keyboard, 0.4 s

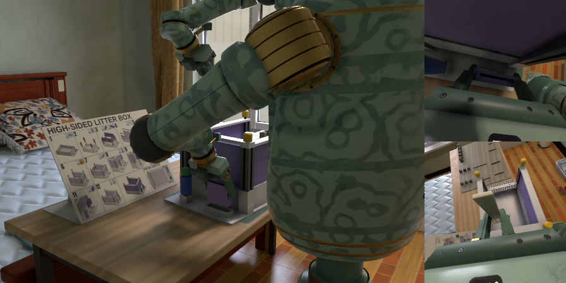R -6 87 1213, 46 71 54, 76 0 -65, 21. L 24 404 1078, 33 86 38, 75 0 -66, 78. Base. Camera 1265, 0 23 97, 100 0 0

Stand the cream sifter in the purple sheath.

R> x21 L> f9 w1 x10
